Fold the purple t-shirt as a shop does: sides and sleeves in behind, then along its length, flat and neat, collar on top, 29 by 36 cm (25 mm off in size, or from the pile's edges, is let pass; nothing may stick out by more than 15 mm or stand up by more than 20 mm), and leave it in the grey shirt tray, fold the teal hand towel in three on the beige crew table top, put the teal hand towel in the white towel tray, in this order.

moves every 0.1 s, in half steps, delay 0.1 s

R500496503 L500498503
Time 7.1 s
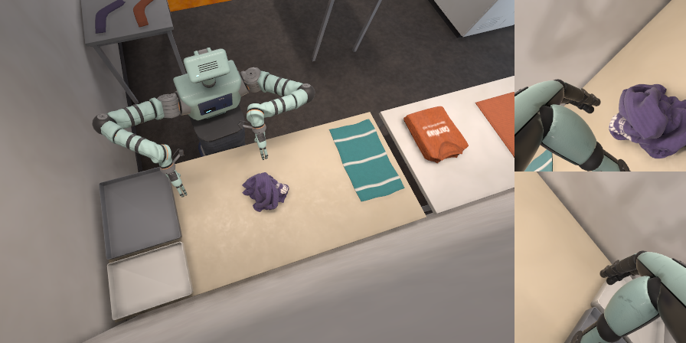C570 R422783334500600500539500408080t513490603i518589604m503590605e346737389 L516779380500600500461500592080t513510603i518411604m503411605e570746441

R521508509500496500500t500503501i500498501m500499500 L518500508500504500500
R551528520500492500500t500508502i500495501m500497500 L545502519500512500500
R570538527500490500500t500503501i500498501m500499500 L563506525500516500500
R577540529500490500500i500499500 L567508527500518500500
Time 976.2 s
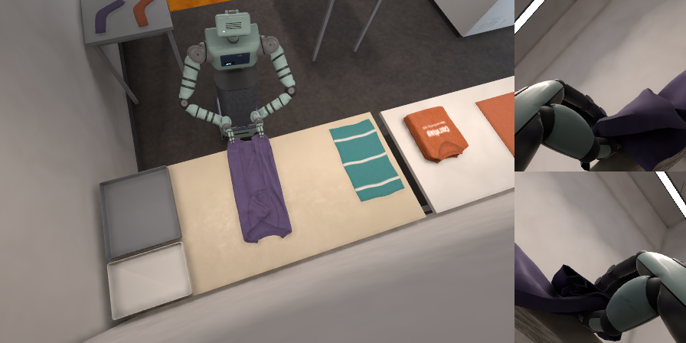C570 R474856427526521406505402480014t513525605i518552605m504552605e396841493 L521856438520521404495598520009t513473605i517450605m504452606e570837517

R500498503t500505500i500496500m500495500 Lt500494500i500506500m500506500
Rt500505500i500496500m500495500 Lt500494500i500506500m500506500
Rt500505500i500495500m500495500 Lt500493499i500507499m500506499
Rt500505500i500495500m500495500 Lt500491499i500508498m500506499
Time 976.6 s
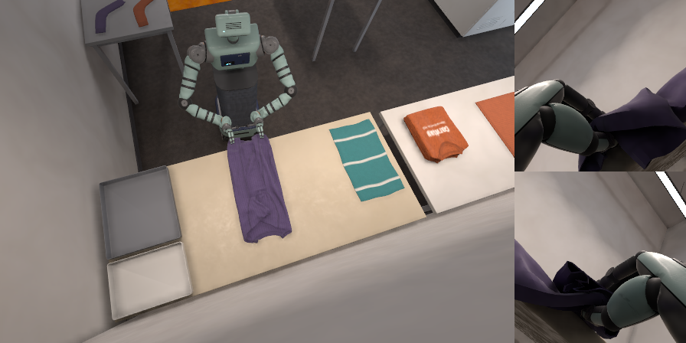C570 R474856428526521406505402480003t513531605i518547605m504546606e396841493 L521856438520521404495598520001t513470606i518455606m504457607e570837517

Rt500506500i500494500m500494500 Lt501483495i499511496m500506497
Rt500508499i500493499m500493499 Lt503469486i498519491m501511494
Rt500504499i500492498 Lt505458476i497527485m501515491
Rt501516495i499490497m501493497
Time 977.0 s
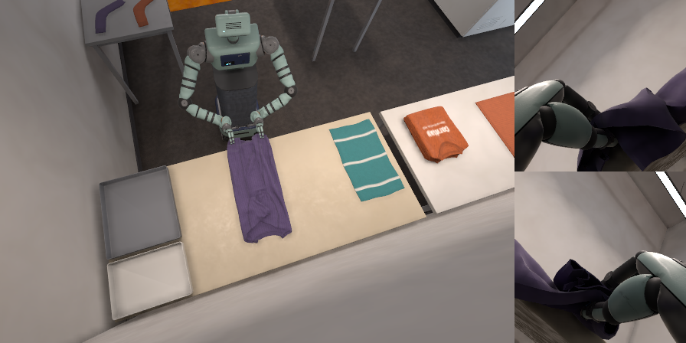C570 R474856428526521406505402480001t513530606i519545606m503543607e396841493 L521856438520521404495598520000t513468606i518455606m502460606e570837517

Rt503531487i497482492m501489493 Lm503512492
Rt505542477i496476486m501485490 Lm502513492
Rt505543477i496475486m500484490
hold
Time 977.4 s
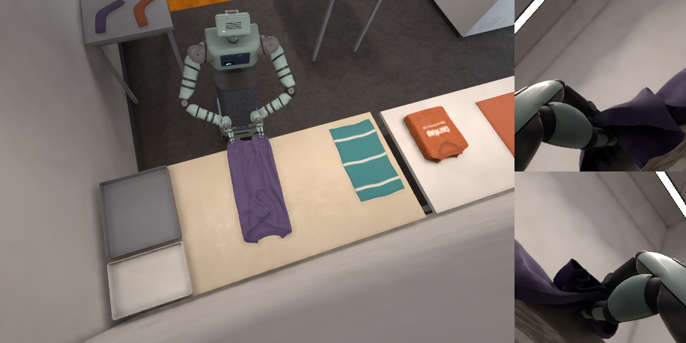C570 R474856428526521406505402480000t513531606i518543606m505544607e396841493 L521856438520521404495598520000t514468606i518455606m503460606e570837517

hold
hold
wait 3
R498490504504500502500 L500490506506500500500
R498482507507500502500 L499482508508500501500
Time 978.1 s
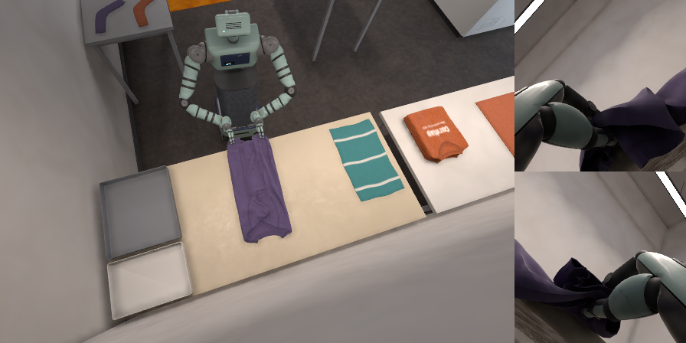C570 R474856428526522406506402479000t513532606i518544606m504544608e395841493 L521856439520522405495597522000t514468606i518455606m503460606e571837517

R497478508508500501500 L499480508507502502500
R498478510510500502500 L499480508507502502500
R498478507508500503500 L498478507510500502500
R498478507507500502500 L501476507508500501500
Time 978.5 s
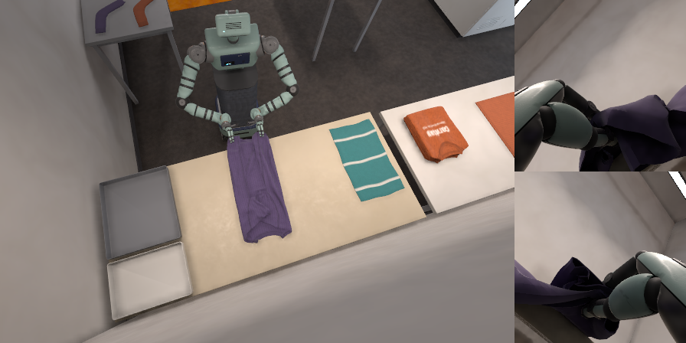C570 R474852429525529408508404472000t513532606i518544606m504544608e392838492 L520852440519529406494596529000t514468606i518456606m503460606e574834517

R498478507507500502500 L499476508508502501500
R498476507508500503500e492480491 L499474508507502502500
R499472508510500502500 L499474508510500502500e510478494
R498472507513500502500 L499476508513500502500
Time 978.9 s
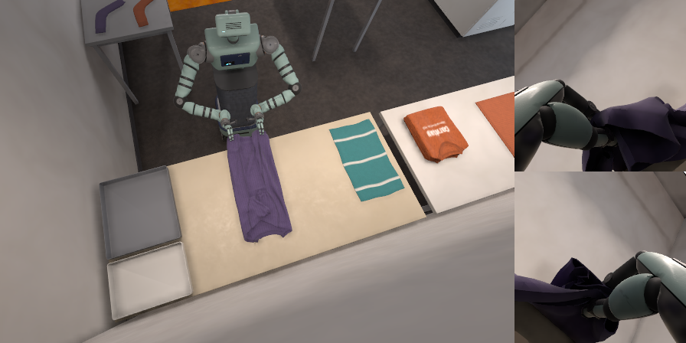C570 R473847431524536410510407466000t513532606i518544606m504544608e389834491 L520847441518536409493593535000t514468606i518456606m503461606e577830517

R498472507513498502500 L500472506513502502500
R498472507511498504500 L500470506513502502500
R498470507511498504500 L499470508513500502500
R497470508513498502500 L499470508511500501500
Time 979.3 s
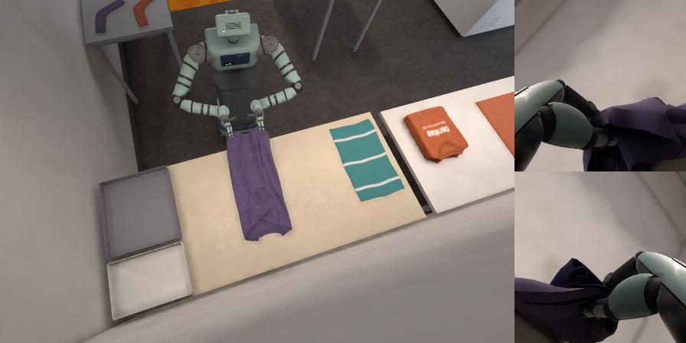C570 R473842432525545414513411457000t513532606i518544606m504544608e386830490 L520842443516546413492589545000t514468606i518456606m503461606e580826517

R498470507513500502500t505541476 L501468507511502501500
R498468507511500504500e494472490 L501468507513502502500e509474495
R499466508512498505500 L498468507513502502500e508474493
R499466508514498504500 L498466507513502502500e507476496
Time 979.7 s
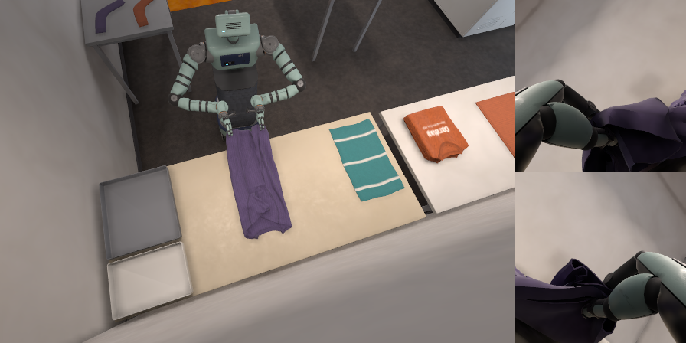C570 R472836433524554419516416449000t513532606i518544606m504544608e384824488 L520836444515554417491584553000t514468606i518456606m503461605e582821516

R498466507513498502500 L499466508513500502500e506476498
R498464507511500504500 L501464507513500502500
R498464507511500504500 L500464506513502502500
R500468506511498504500 L500466506510502502500
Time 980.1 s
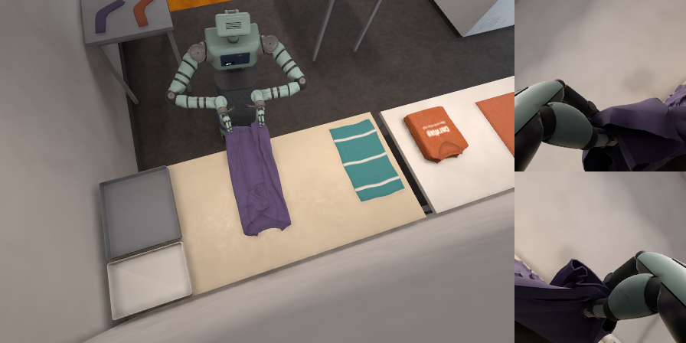C570 R472830434523561424518421442000t513532606i518544606m504544608e383818487 L520830445513561422490579560000t514468606i518456606m503461605e584815516

R500476503507498502500 L501478504506500500500
R498490501503500500500 L500492503503500500500
hold
L500496503
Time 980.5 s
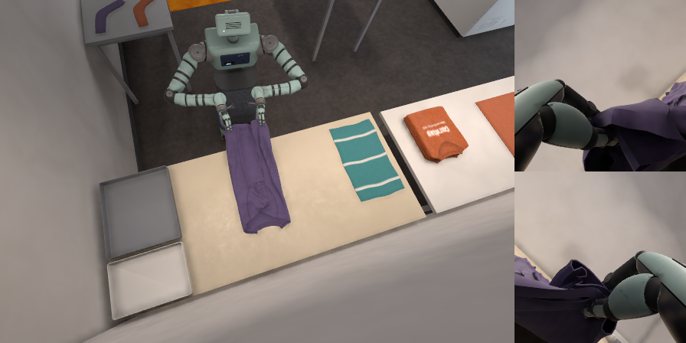C570 R472827435523564427519424438000t513532606i518544606m504544608e383816486 L520827446512565425490576564000t514468606i518456606m503461605e584814516

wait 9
Ri497474485
hold
R501496502501500502500 L500496500
R502490493508500503500 L502490493508500501500
R504486486514500504500 L504486486515500503500
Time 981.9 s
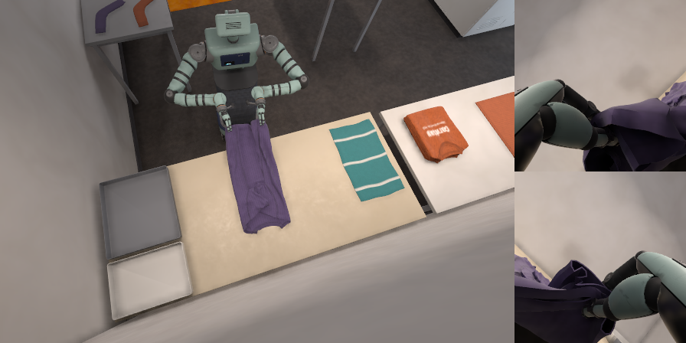C570 R472827434522566428520425437000t513532606i518544606m504544608e383815486 L520827445512565425490576564000t514468606i518456606m503461605e584813516

R503486485515498505500 L504486483515502503500
R498498507496500498500 L499498498500500500500
hold
hold
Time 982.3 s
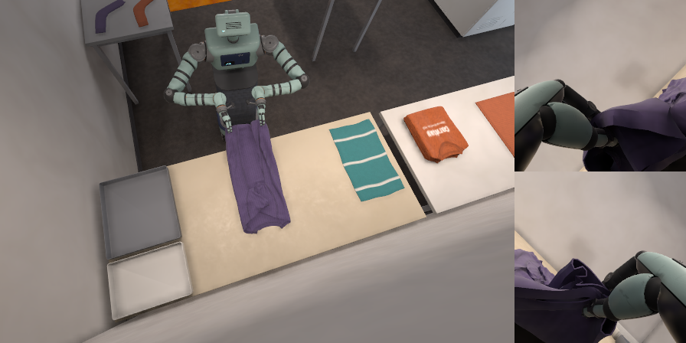C570 R472826433522568430520426435000t513532606i518544606m504544608e383815486 L520826444512567427490574567000t513469606i518456606m503461605e584813516

hold
hold
R501498502
hold
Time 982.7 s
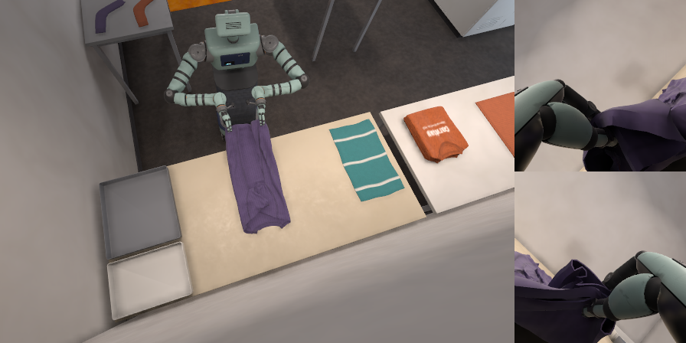C570 R472826433522567430520426436000t513532606i518544606m504544608e383815486 L520826445512567427490574567000t513469606i518456606m503461605e584813516

B502500500
B507500500
B515501500
B523501500
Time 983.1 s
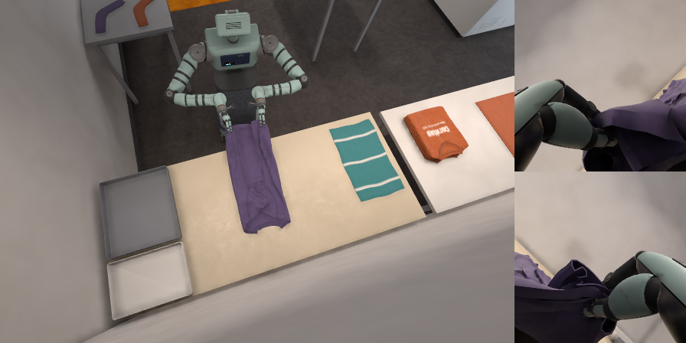C570 R473825429522567429520426436000t513532606i518544606m504544608e384815482 L521826441512567427490574566000t513469606i518456606m503461605e585813512

B531501500
B538502501
B545502501
B550502500
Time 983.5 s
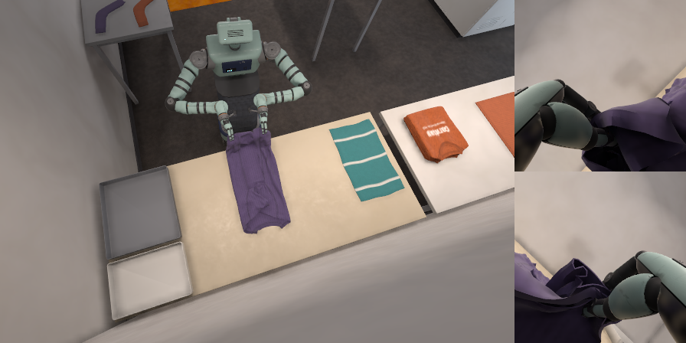C570 R478826411522567430520426436000t513532606i518544606m504544608e388815466 L525826422512567427490574566000t513469606i518456606m503461605e588813496

B554502500
B558502500
B560502500
B561503501
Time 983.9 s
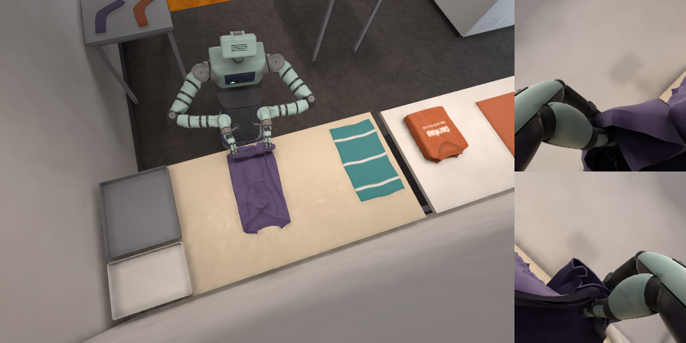C570 R483826385522568430520426436000t513532606i518544606m504544608e393815441 L531826397512567427490574567000t513469606i518456606m503461605e594813471

B561503501
B559502500
B556502500
B553502501
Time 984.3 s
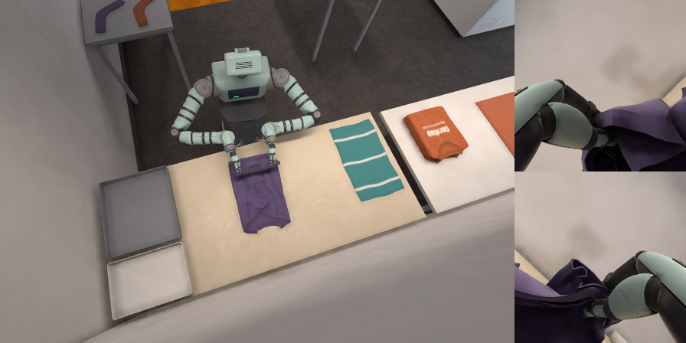C570 R489826360522568430520426436000t513532606i518544606m504544608e399815415 L537826371512567427489574567000t513469606i518456606m503461605e600813446

B549502501
B543502500
B536502500
B529501500
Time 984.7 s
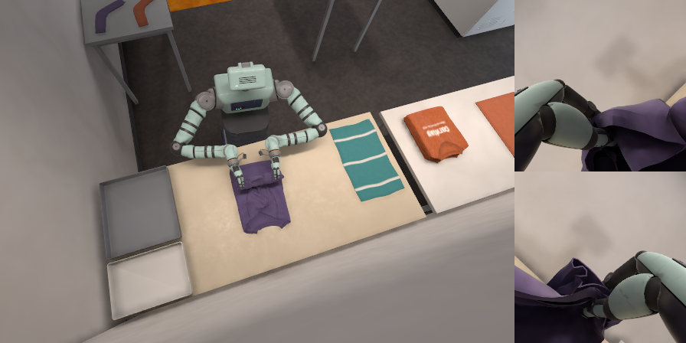C570 R493826344522568430520426435000t513532606i518544606m504544608e403815396 L541826355512568427489574567000t513469606i518456606m503461605e604813427

B521501500
B512501500
hold
hold
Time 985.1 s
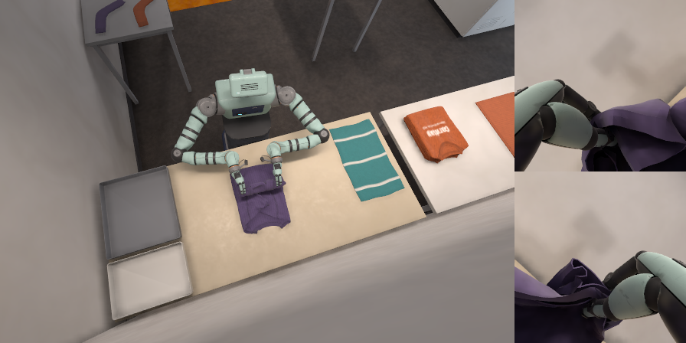C570 R494826338522568430520426436000t513532606i518544606m504544608e405815390 L542826349512567427489574567000t513469606i518456606m503461605e606813421

hold
hold
hold
hold
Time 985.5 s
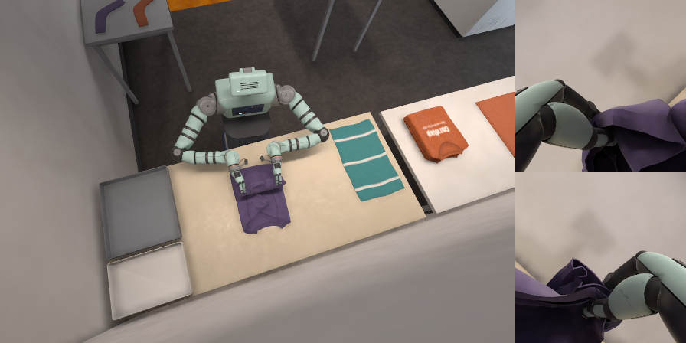C570 R494826338522568430520426436000t513532606i518544606m504544608e405815390 L542826350512567427489574567000t513469606i518456606m503461605e606813421

hold
hold
hold
R500498500 L500498500
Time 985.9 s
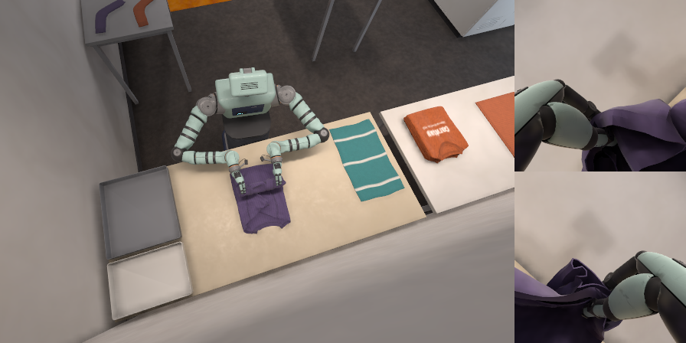C570 R494826338522567430520426436000t513532606i518544606m504544608e405815390 L542826350512567427489574566000t513469606i518456606m503461605e606813421

R502498493507500502500 L502498493508500501500
R502496487514498504500 L502496487515502503500
R502494487516498507500 L501494486515502503500
R502494487518500506500 L501494486517502501500
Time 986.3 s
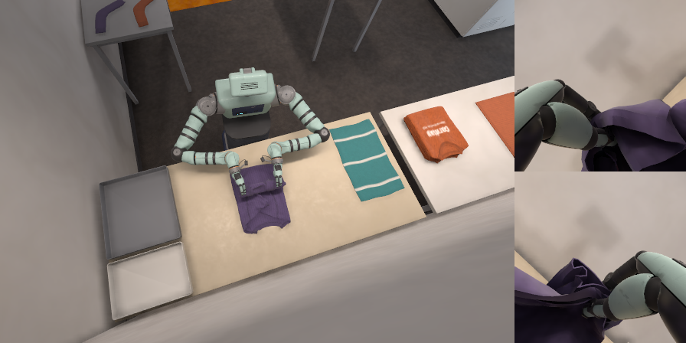C570 R495826335520575437524434429000t513532606i518544606m504544608e406812389 L542826347511575434489566574000t513469606i518456606m503461605e605810420

R502494487517500504500 L503494485518502503500
R501496486517498504500 L504494483518500503500
R503494485518498506500 L503494485518502503500
R503494485516498507500 L501496486517502504500e496476493
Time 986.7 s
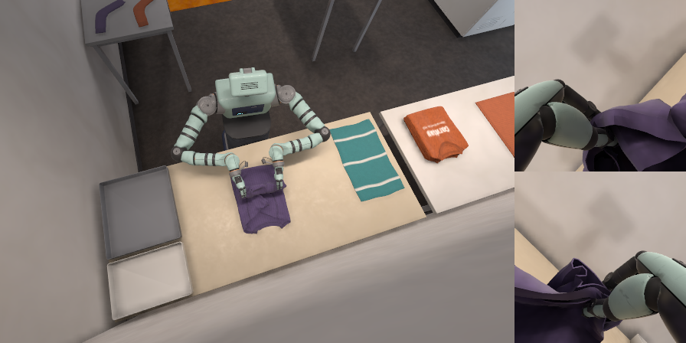C570 R495826332518583447526444422000t513532606i518544606m504544608e407807387 L543826343508583444489556582000t514469606i518456606m503462605e605806419

R504496486515498505500 L504496486517502504500
R502496487517500504500 L504494486517502501500
R502496487517500504500e513476491 L503494485517502501500
R503496485515498505500 L503496485518502503500
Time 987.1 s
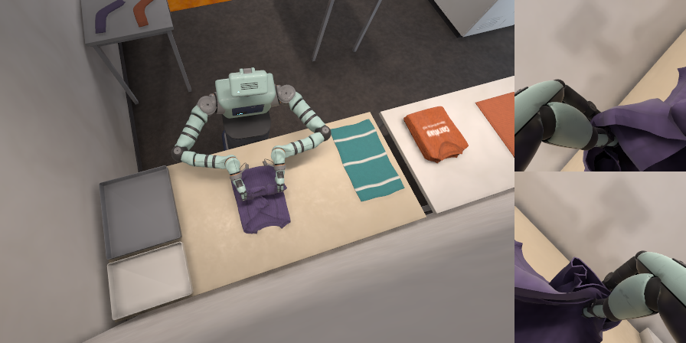C570 R496826329514590459529457415000t513532606i518544606m504544608e410802385 L544826339506590457489543590000t514469606i518456606m503462605e604801417

R503496485516498507500 L503496485518500503500
R504498486518500506500 L503498485517500501500
R503502485517500504500 L503502485517500501500
R503504485515500505500 L503504485518500503500
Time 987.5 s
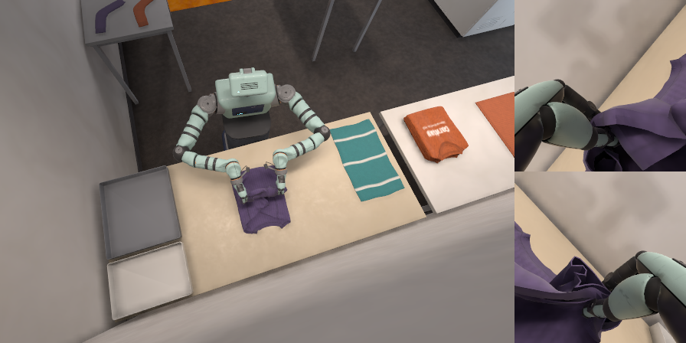C570 R496827325511595470531468411000t513532606i518544606m504544608e413799384 L544827336504595469488532594000t514469606i518456606m503462605e601798415

R503506485516500507500 L501506483517500504500
R504508483516500507500 L503508485515500503500
R504510483517500504500 L503510485517500501500
R503510485517500504500 L504512483517500501500
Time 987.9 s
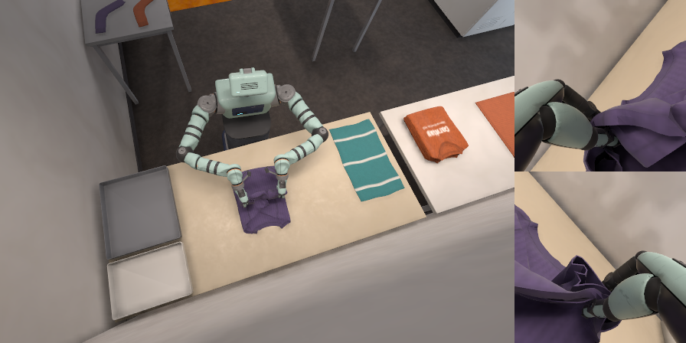C570 R497830321506599485532483407000t513532606i518543606m504544607e419797382 L545830332502599483488517598000t514469606i518457606m503462605e598797412

R504512486516500507500 L503512485517500501500
R503512485516500507500 L504512486518500503500
R502512487515500505500 L504514486518500503500
R502514487515500505500 L502514487517500501500
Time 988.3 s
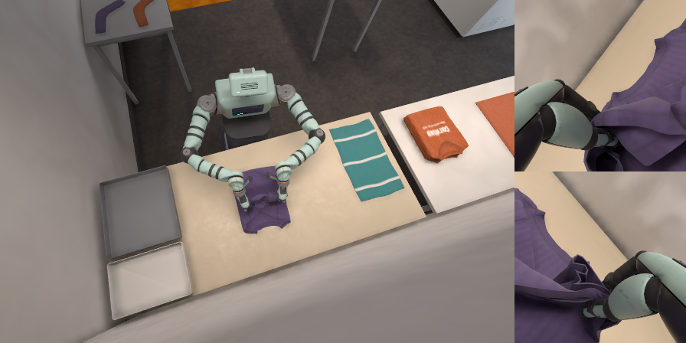C570 R498833318502600496533496406000t513532606i518543606m504544607e425797380 L546834329500600496487504599000t514469606i518457606m503462605e593797410

R502516487515500505500 L501512489517500501500
R504512489515500505500 L502512487517500501500
R504512489516500507500 L502514487517500501500
R502514490518500506500 L502514490515500503500
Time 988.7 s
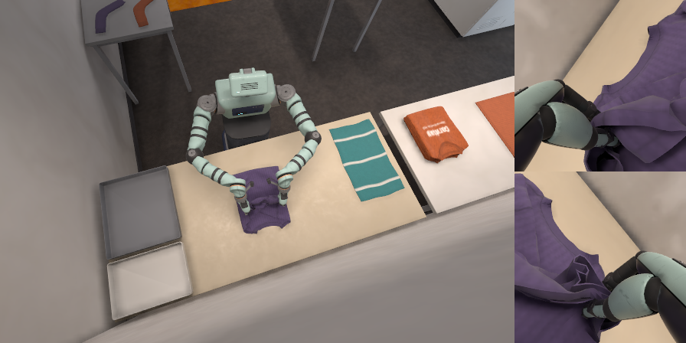C570 R498838315497600509533510406000t513532606i518543606m504544607e433797379 L546838326499599510488490599000t514469606i518457606m503462605e587798406

R502516490515502505500 L502516490515500503500
R502516490515502505500 L502516490517500501500
R502518490515500505500 L502516490517500501500
R502518490515500505500 L502518490517500501500
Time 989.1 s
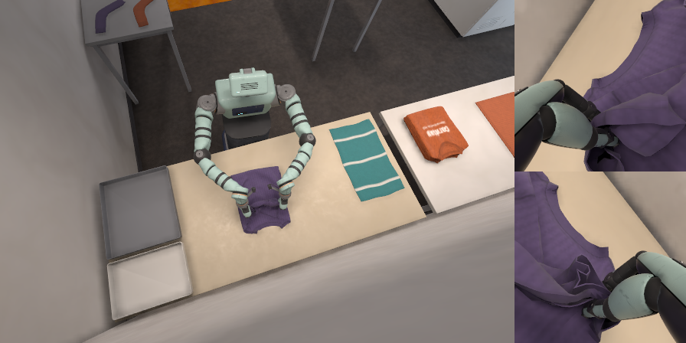C570 R499842313493597522532523408000t513532606i518544606m504544607e443798379 L547842323497597523488476596000t514469606i518457606m503462605e578798403

R502518490515500505500 L502518490517500501500
R502516496515500505500 L502516496514500501500
R500510503 L501510502508500501500
hold
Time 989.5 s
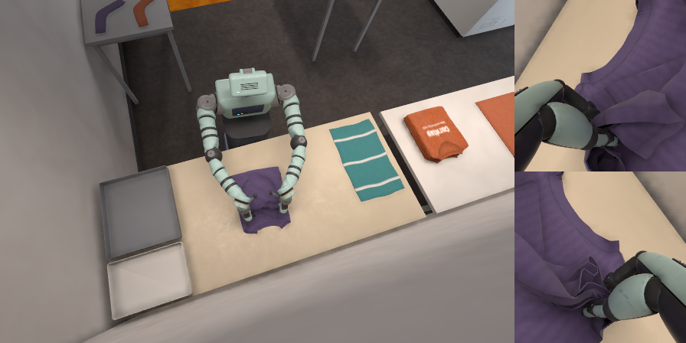C570 R500846311490594533531534411000t513532606i518544606m504544607e456798380 L547846322495594534489465593000t514469606i518457606m503462605e567798401

R497496508498500501500
hold
hold
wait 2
R498496510 L499496508
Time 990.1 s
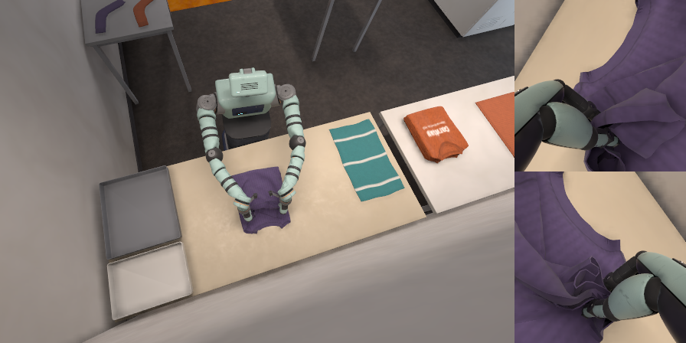C570 R499846311489594532531534411000t513532606i518543606m504544607e456798380 L547846321496594534489466593000t514469606i518457606m503462605e567798400

hold
R498496507
hold
hold
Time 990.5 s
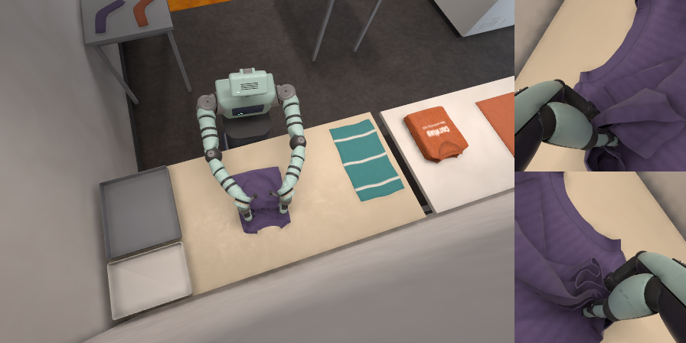C570 R499846311489594532531534411000t513532606i518543606m504544607e455798380 L547846322496594534489466593000t514469606i518457606m503462605e568799401

hold
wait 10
R500502503 L500502503497500500500
R500506500497500500500 L497506500
R500508500494500500500 L499508498497500500500
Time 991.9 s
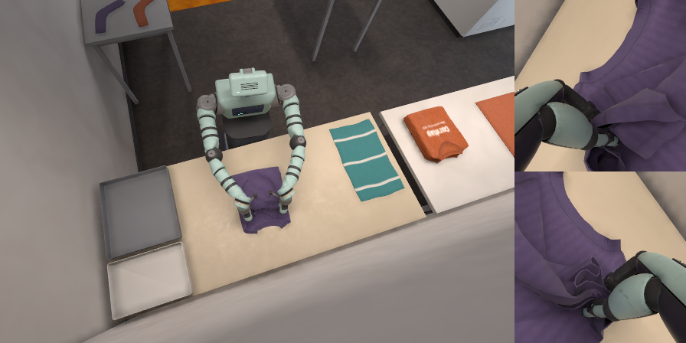C570 R500847311489594532531534411000t513532606i518544606m504544607e457798380 L547847321496594533489467594000t514469606i518457606m503462605e567799401

R497508500495500497500 L499508498494500500500
R497504500495500497500 L497506500494500500500
R500502500t505540477i497475486 L500502500494500500500m501510493
R500500500494500500500t503532484i498481490m501488492 L502500499493500498500t503468484i498519490m501505495
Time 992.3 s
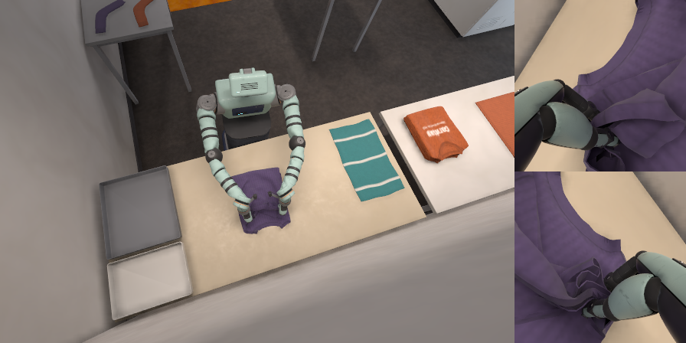C570 R500849309490595528531530410000t513532606i518544606m504544607e456799380 L546849320496595530488470595000t514469606i518457606m503462605e567800401

R500498500492500497500t501517494i499491496m500494496 L502498499492500499500t500482493i499509496m500500498
R498498501492500497500t500499498i500506500m501505498 L500496500492500499500t499500498i500496499m500490500
R500498500492500497500t500503498i500500499m502500498 L500496500492500499500t499497498i500500499m500495500
R500496497492500497500t500498498i500504499m502505499 L500498497492500499500t499503498i499495499m500490501
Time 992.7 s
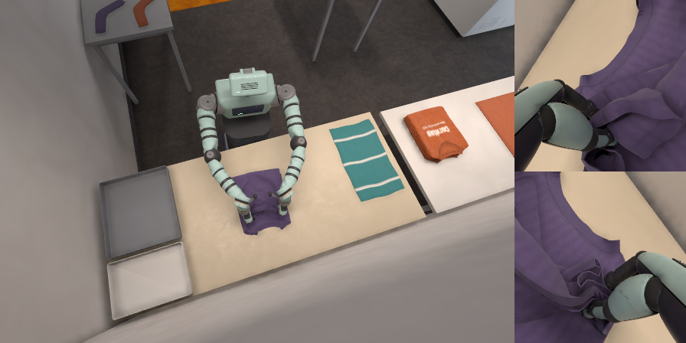C570 R500850308493597522532524408003t513531605i518547606m503546605e452801380 L547850318497597523488477596001t513468605i518453606m504455604e570801401

R499496498492500497500t500500498i500501499m501502499 L503498497492500499500t499501499i499498499m500496501
R499498498492500497500t500494498i500507499m501508499 L502496499492500499500t499507499i499492499m500492501
R499498498493500498500t500496499i500504500m500503500 L502496499492500499500t500504500i500496500m500497500
R500496497493500498500t500491500i500507501m499507501 L502498499492500499500t500508501i500493501m500493500
